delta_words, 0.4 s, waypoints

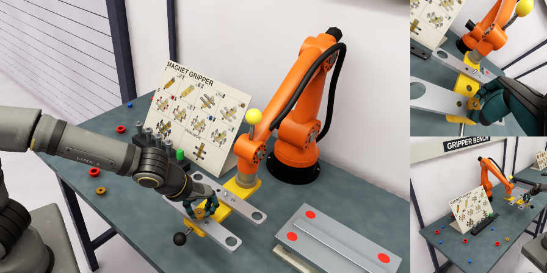R -6 611 517, 0 100 0, 93 0 36, 20, tips 12 22 104, 17 56 105, 3 54 105. Base. Camera 782, 1 60 80, 100 -1 0

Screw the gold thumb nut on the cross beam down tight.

R away 1 cw 34 close 15t504521493i500484495m500495498 B500500500
